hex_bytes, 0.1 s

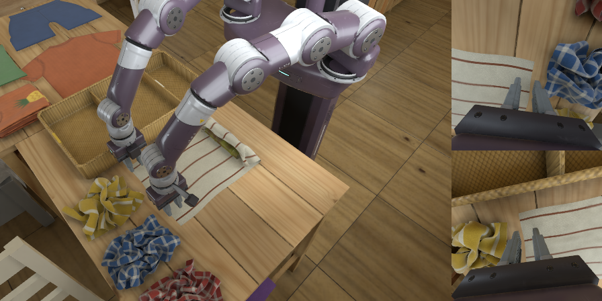R -287 780 548, 0 100 -1, 73 1 69, 26. L -154 782 400, 0 100 0, -73 0 -69, 26. Base. Camera 831, 0 79 61, 100 1 0

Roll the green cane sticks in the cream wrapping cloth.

8007F280A800800800B8E80180D80A800800800B8B800800800
